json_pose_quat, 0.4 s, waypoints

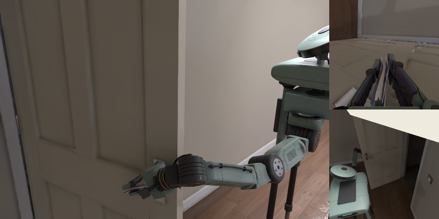R 957 -246 989, 12 -84 -52, 10 -52 85, 15. Camera 1462 382 1510, -68 -66 -31, -69 72 -1
{"arm": {"position": [0.957, -0.246, 0.989], "rotation": [0.487, 0.870, 0.075, 0.030], "gripper": 0.015}}

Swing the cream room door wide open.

{"arm": {"position": [0.969, -0.251, 1.004], "rotation": [0.609, 0.789, 0.066, 0.044], "gripper": 0.000}}
